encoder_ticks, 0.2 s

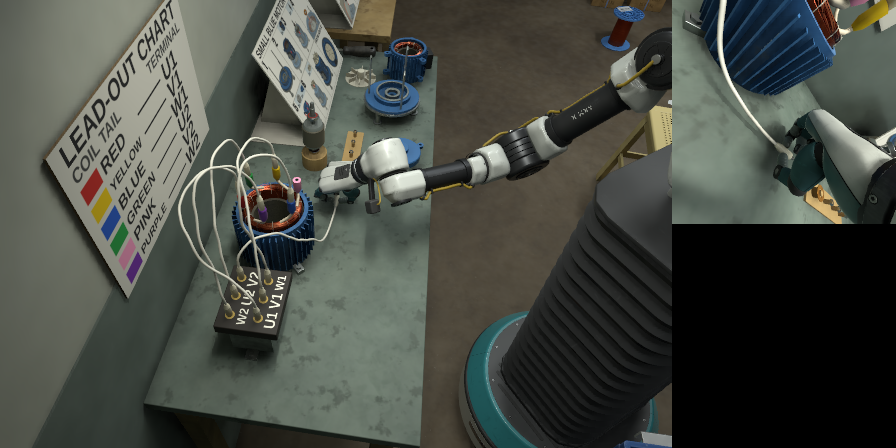R joints 19 26 81 -8 -72 29, 496 -510 10, -13 -24 -96, 81 -58 3, 2, tips 17 34 106, 18 57 108, 6 44 68, -10 41 60, -21 40 55. Torso joints 337. Base. Camera 888 214 911, -31 -56 -77, -88 48 0
2263,2342,2971,1955,1226,2383,2,17,34,106,18,57,108,6,44,68,-10,41,60,-21,40,55,337,0,0,2048

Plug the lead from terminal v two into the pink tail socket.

2267,2347,2988,1961,1207,2378,0,18,35,106,19,55,107,6,44,68,-10,42,60,-21,40,55,337,0,0,2048
